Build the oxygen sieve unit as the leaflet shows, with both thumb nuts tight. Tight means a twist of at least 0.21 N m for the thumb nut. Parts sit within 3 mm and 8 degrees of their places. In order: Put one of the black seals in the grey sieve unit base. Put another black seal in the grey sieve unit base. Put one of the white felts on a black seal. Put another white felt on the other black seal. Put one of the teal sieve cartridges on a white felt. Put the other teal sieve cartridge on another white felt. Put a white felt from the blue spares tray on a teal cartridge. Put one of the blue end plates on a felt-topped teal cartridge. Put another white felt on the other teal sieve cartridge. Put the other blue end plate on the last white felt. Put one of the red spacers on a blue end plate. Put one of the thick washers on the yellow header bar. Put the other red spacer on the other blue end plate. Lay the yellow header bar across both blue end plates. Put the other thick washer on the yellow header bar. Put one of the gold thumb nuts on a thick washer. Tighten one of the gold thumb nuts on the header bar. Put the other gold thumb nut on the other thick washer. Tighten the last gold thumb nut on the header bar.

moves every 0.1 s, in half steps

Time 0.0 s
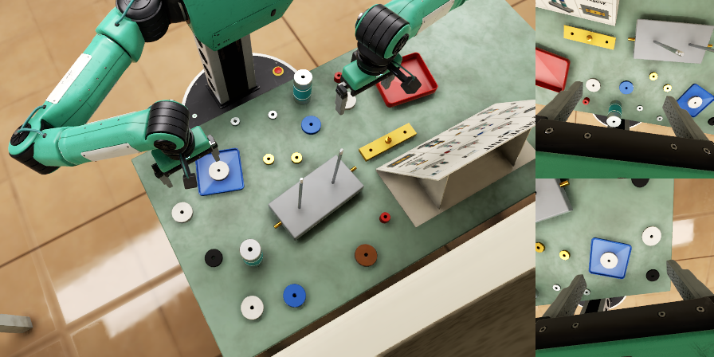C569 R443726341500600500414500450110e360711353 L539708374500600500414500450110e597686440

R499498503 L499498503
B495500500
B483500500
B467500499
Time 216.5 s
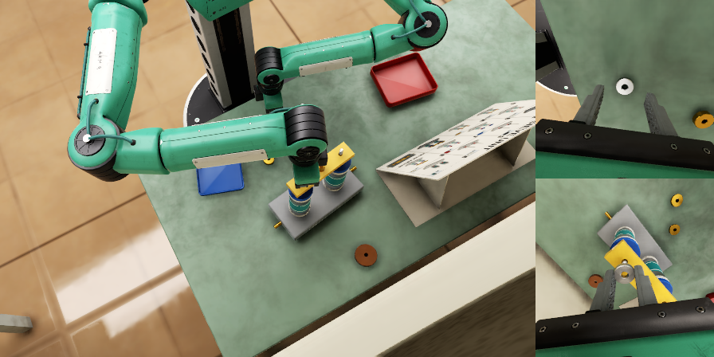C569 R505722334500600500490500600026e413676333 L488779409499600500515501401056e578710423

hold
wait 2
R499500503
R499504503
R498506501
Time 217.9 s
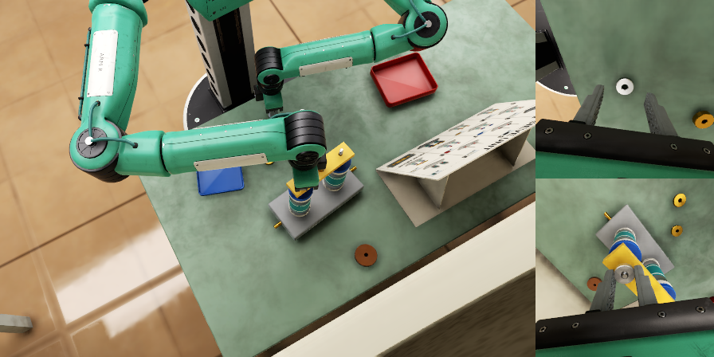C569 R505726333500600500490500600026e412678334 L488779409499600500515501401056e578711423

R499508503
R499508503
R499508503
R501506502
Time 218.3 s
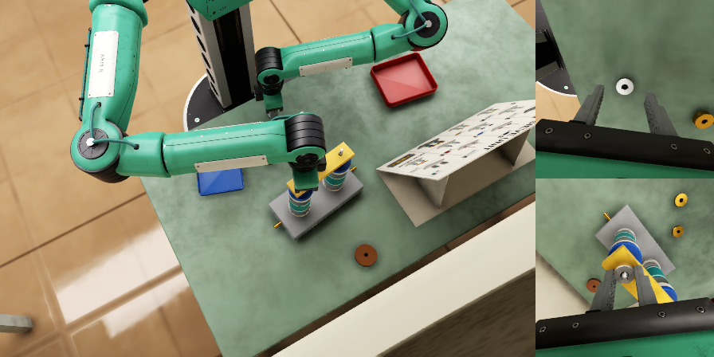C569 R505729333500600500490500600026e412680334 L488779409499600500515501401056e578711423

R501506502
R501506502
hold
hold
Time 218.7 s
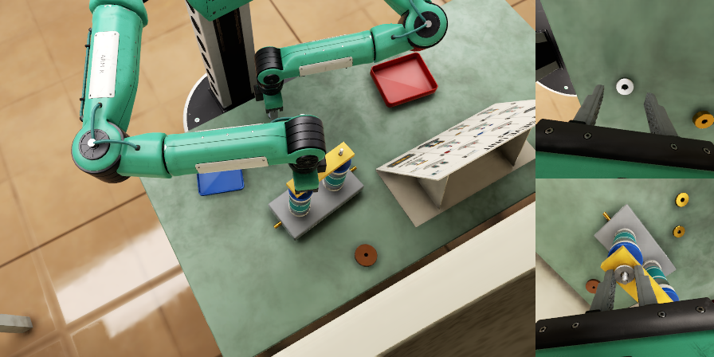C569 R505730333500600500490500600026e412680334 L488779409499600500515501401056e578711423

R499498503
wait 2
R499498503500500500524 L499502503499500498490
L498506501
L498510501
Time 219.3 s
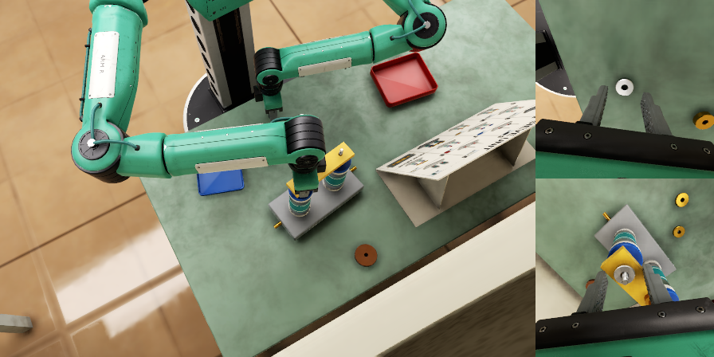C569 R505730333500600500490500600050e412680334 L487780409500600500515500401046e578711423

L499514503
L499520503
L498522501
L500520500
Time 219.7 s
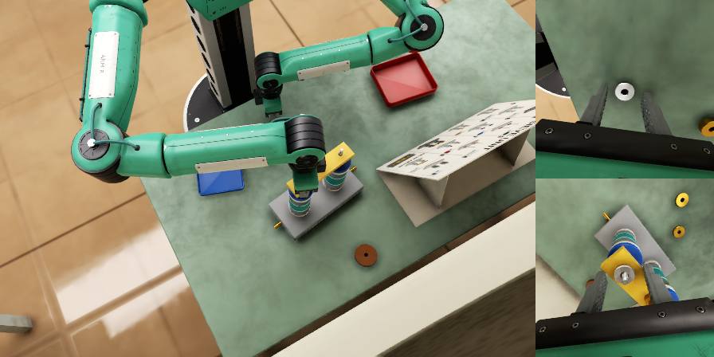C569 R505730333500600500490500600050e412680334 L487784409500600500515500401046e577713424

L501514502
L501508502
L499506503
hold
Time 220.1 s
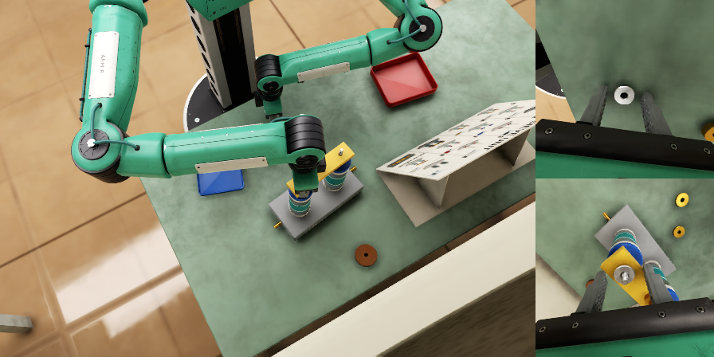C569 R505730333500600500490500600050e412680334 L487786409500600500515500401046e577714424

hold
hold
L499498503500500500468
hold
hold
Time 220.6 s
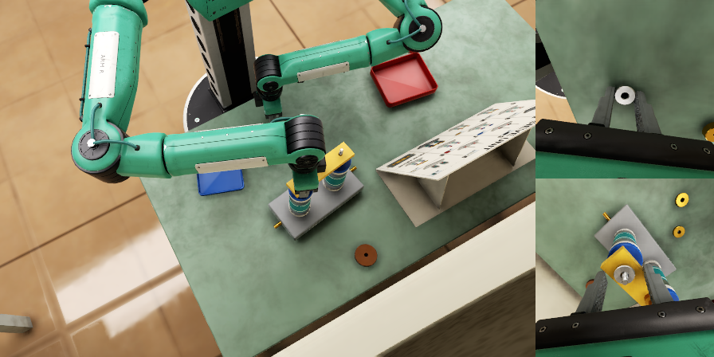C569 R505730333500600500490500600050e412680334 L487786409500600500515500401027e577714424

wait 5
L501500502
hold
hold
R501488502 L502492503
R501476502 L502480503
R501462502 L504464502
